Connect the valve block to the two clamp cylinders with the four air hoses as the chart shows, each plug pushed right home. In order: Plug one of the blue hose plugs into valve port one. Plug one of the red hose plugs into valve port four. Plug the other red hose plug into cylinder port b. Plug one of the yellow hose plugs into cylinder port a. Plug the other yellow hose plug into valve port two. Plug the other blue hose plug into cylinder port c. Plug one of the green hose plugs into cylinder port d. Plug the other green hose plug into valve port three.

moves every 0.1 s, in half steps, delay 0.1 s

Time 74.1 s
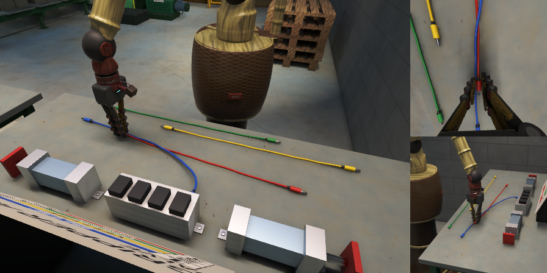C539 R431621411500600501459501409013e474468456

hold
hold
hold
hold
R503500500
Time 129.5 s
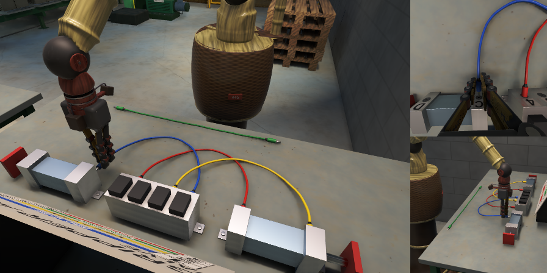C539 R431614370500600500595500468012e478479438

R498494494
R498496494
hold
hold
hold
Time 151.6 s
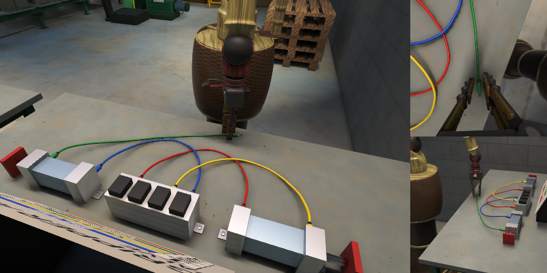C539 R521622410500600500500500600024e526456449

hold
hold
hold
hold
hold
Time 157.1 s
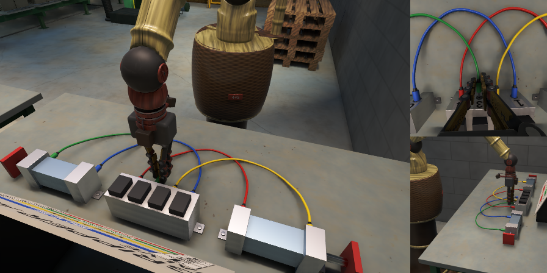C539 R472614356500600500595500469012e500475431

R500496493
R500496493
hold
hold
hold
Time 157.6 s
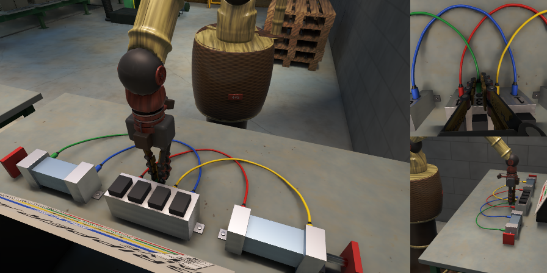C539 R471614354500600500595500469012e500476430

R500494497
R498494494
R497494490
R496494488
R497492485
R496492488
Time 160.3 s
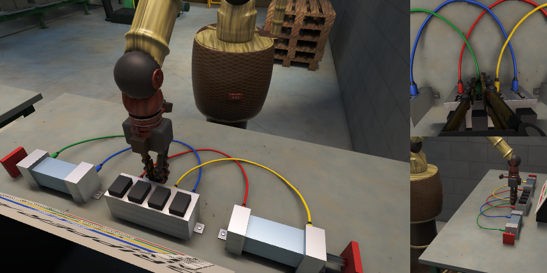C539 R470614351500600500595500469012e500479429

Re497506485
hold
hold
hold
hold
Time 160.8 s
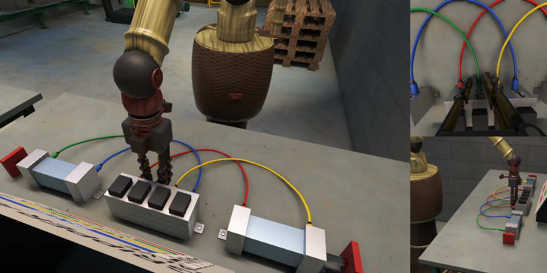C539 R470614351500600500595500468033e499478428

hold
R502486503
R503472505500500500540
R506448513500500500540
R510432525500500500540
R515424546500500500540
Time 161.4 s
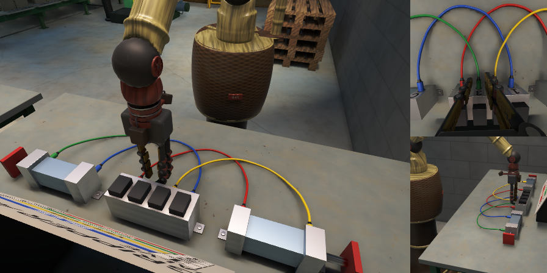C539 R471607353500600500595500468034e500474430

R521424564500500500540
R525426570500500500537
R525430570
R523442564
R519450555
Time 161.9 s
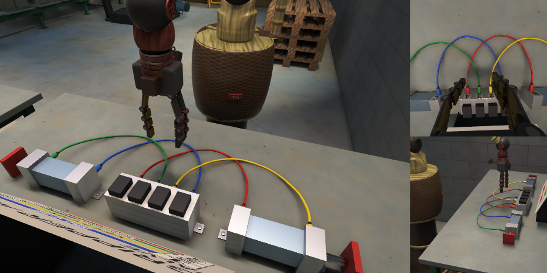C539 R476588369500600498595500468074e506455445

R514462541
R509472530
R506484518
R504490509
hold
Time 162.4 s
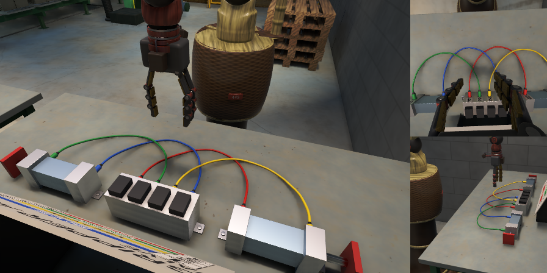C539 R479581377500600499595500468081e509447454

hold
hold
hold
hold
hold
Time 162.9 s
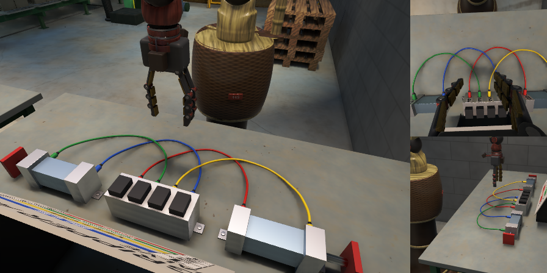C539 R479581377500600500595500468081e509446455

hold
hold
hold
hold
hold
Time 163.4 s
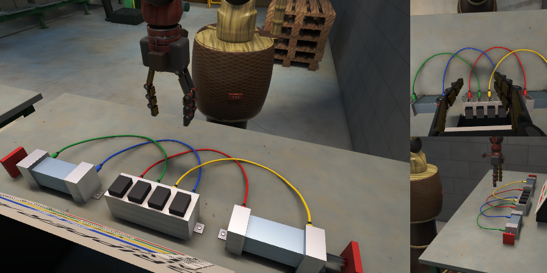C539 R479581377500600500595500468081e509446455

done
